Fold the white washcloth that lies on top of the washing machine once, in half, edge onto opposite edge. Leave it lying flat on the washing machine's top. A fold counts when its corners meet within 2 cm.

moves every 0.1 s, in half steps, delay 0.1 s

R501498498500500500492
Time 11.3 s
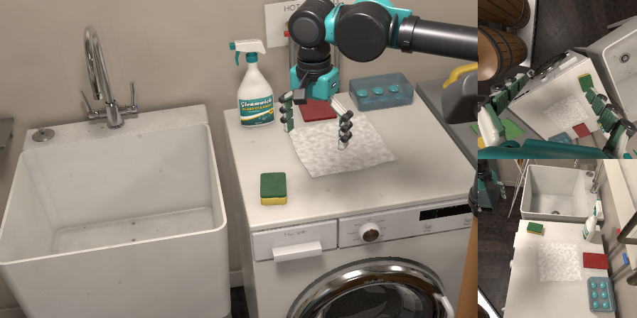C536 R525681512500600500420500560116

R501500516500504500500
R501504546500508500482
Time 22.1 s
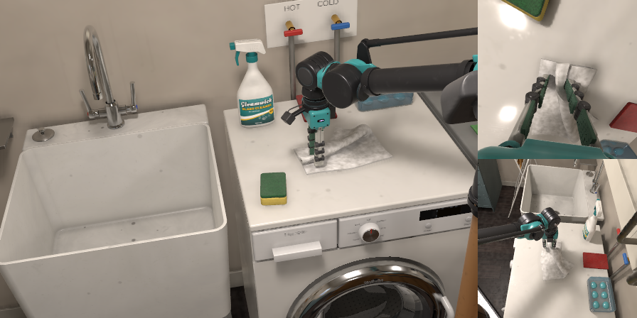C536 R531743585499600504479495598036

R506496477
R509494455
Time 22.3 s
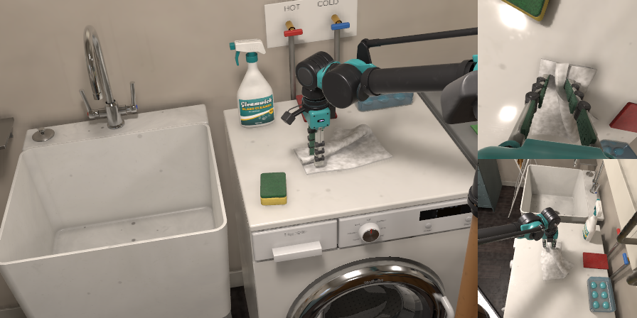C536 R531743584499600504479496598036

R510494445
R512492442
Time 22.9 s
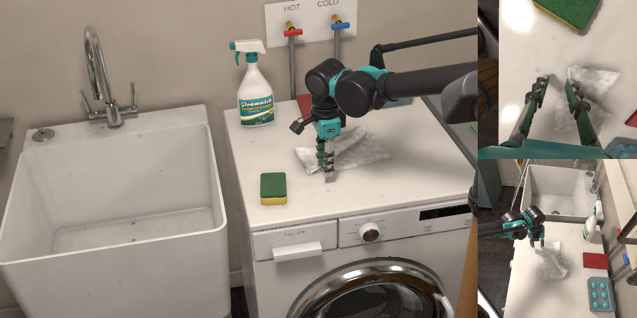C536 R535738567499600504477496597036

R520456544498466499500
R520466552499466498503
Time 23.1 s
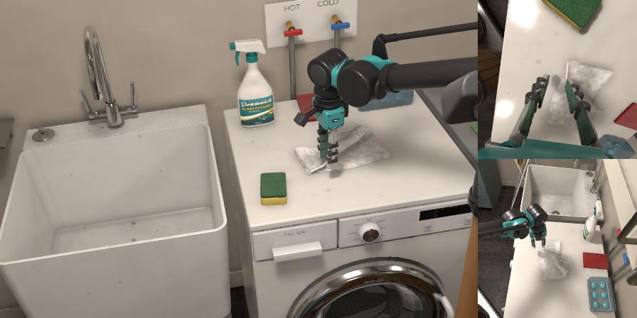C536 R537733571499600503466497594036

R519476557500466500500
R518480559500464500504
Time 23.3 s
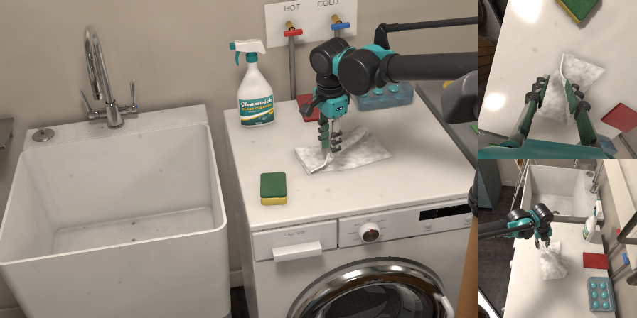C536 R539730577499600503454497589036

R519486561499464498500
R518490559499464498500
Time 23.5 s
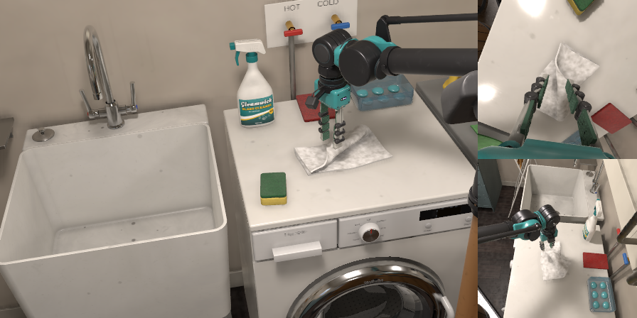C536 R541728584499600502442498581039

R519494561500466500500
R519496561500466500500
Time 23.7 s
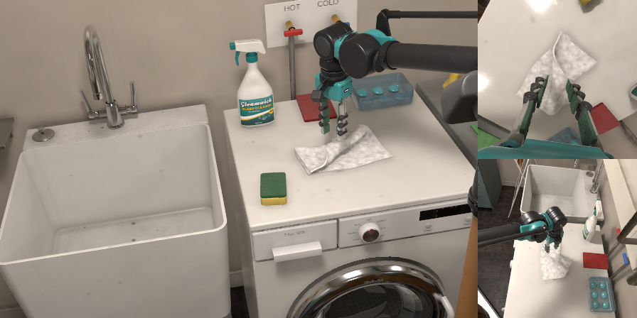C536 R543728591499600501431499572040

R518502559500466500500
R518504559500464500500
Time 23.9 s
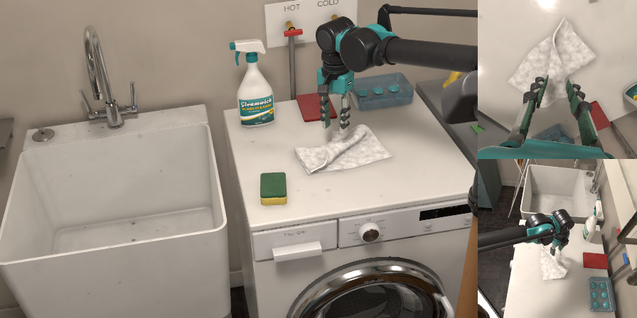C536 R545728598499600501422499563040

R518508559499464498500
R520512559501468498500
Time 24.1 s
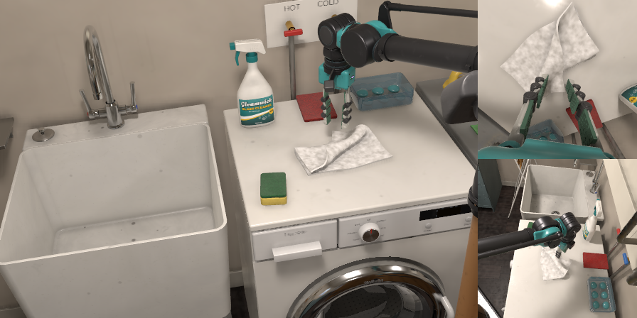C536 R546729605499600500414499551040

R518518553502474499500
R515518543500482500500
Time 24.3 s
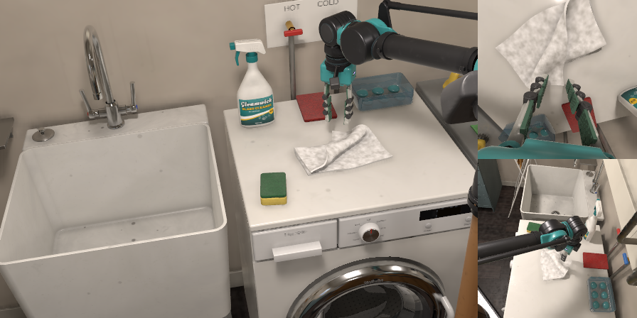C536 R548731612500600500409500541040

R509510524
hold
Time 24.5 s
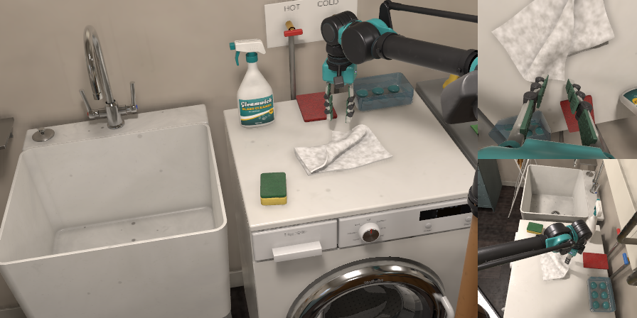C536 R550733616500600499407500535040

hold
hold
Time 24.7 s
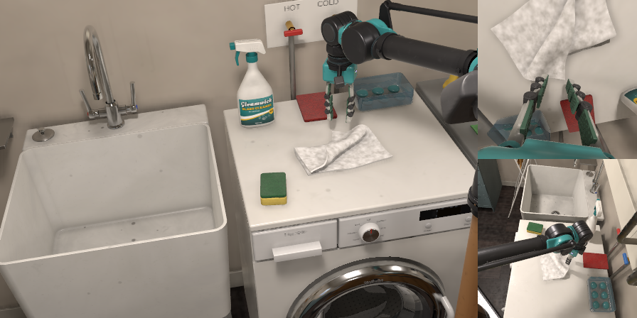C536 R550733617500600499407500535040

hold
R498518492500484500500
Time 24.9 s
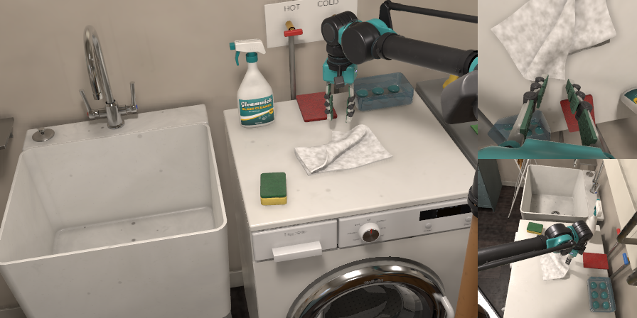C536 R550733617500600500407500536040

R494538487500470500500
R494546487502468499500
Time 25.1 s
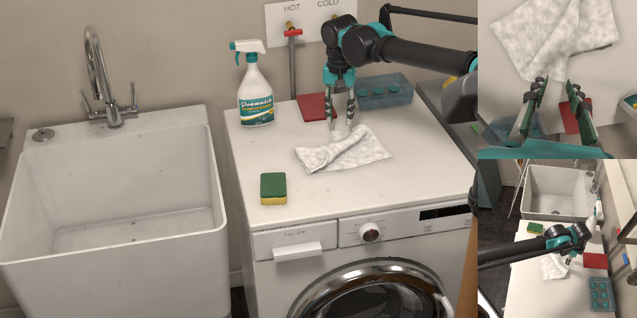C536 R550737616500600500404500528040

R497542490502472499500
R500534494500482500500
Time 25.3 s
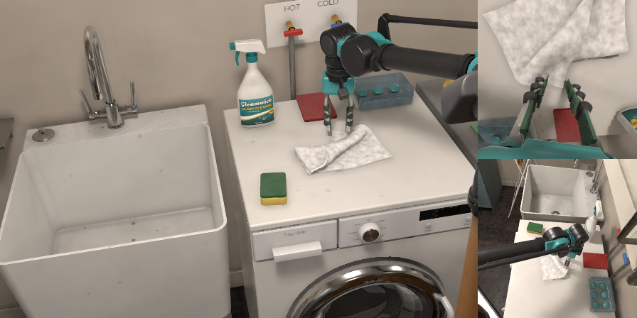C536 R549742615500600500401500516040

R501524498
R501510498
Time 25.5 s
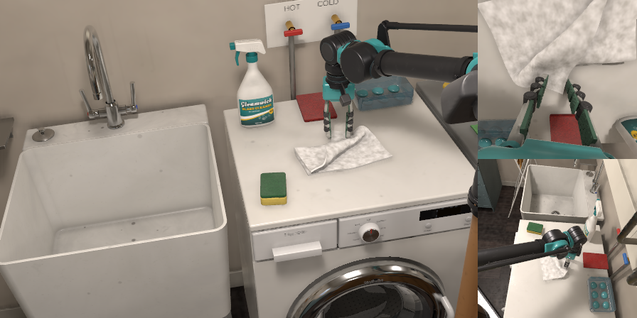C536 R549746614500600500401500511040

R499506498500500500490
hold
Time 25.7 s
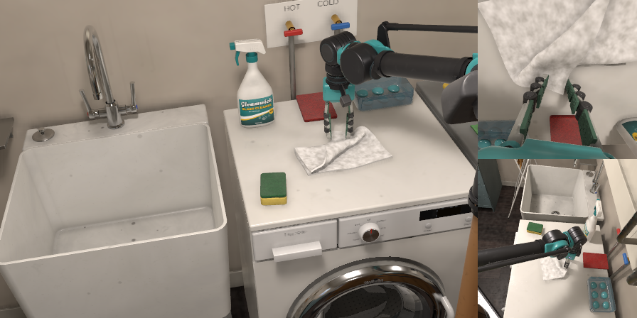C536 R549746614501600500401501511040

R500504500
hold
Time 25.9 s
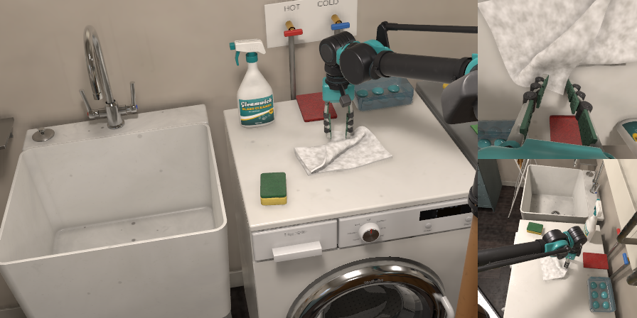C536 R549746614501600500401501511040

hold
hold
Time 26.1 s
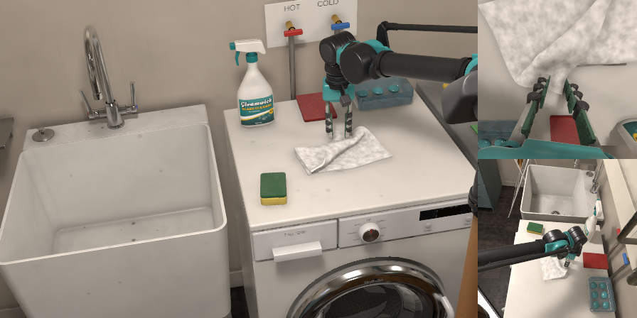C536 R549746614501600500401501511031

R499506498501500504490
hold
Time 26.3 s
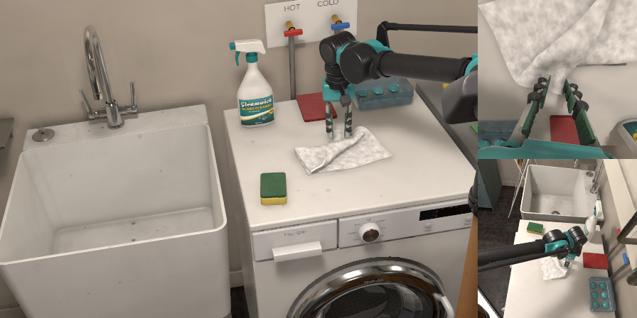C536 R549746614501600500401501511029

hold
R500506500501502502497
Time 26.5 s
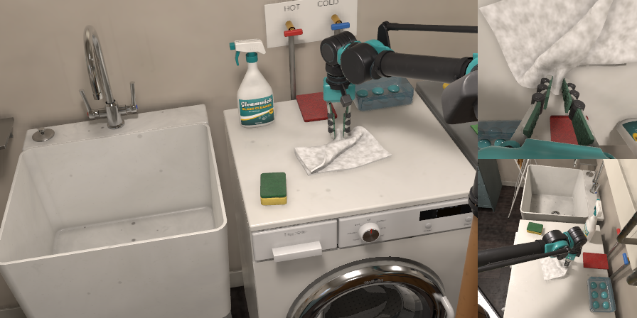C536 R549746614501600500401501510021

hold
hold
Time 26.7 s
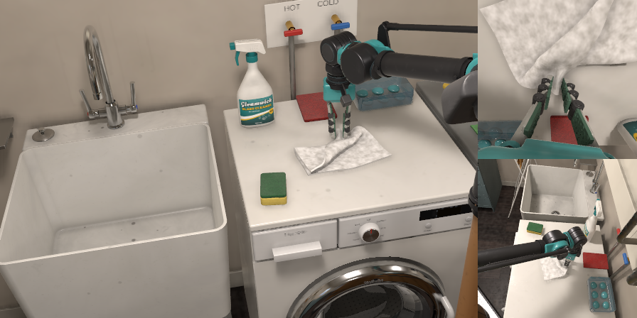C536 R550746614501600500401501511019

R498504499501500502491
R499504498
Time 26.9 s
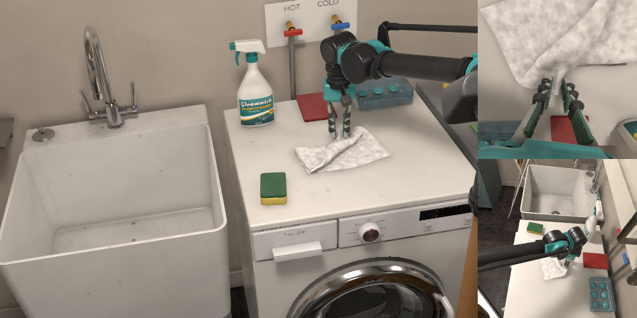C536 R549746614501600499401501511017

R502504499502500501493
R506504498502500501495
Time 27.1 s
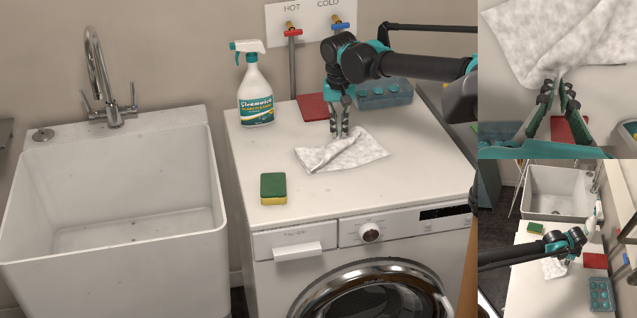C536 R550746614501600499401501511009

R506504498
R506504498
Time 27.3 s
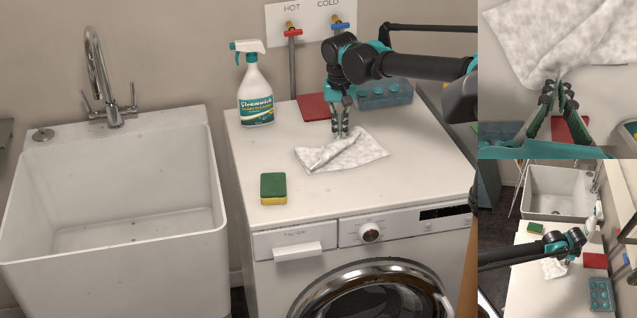C536 R550746614500600500401500511005

R508504498
R508502498500500500490
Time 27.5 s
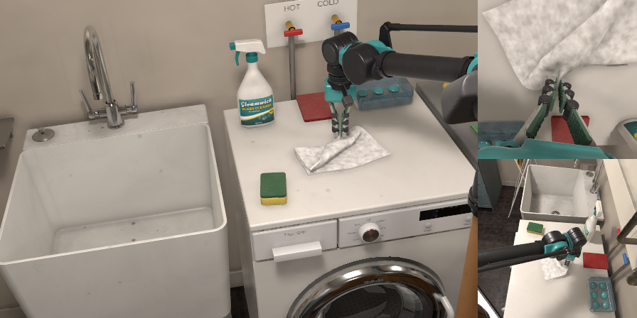C536 R550746614500600500401500511005

R508504498
R506504498
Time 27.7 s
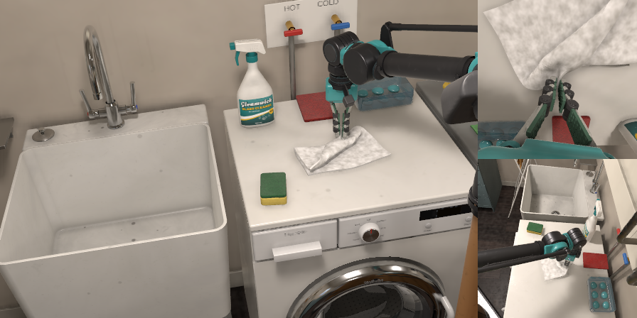C536 R551746614500600500401500511005

R506500498501504502500
R505486496503512503500
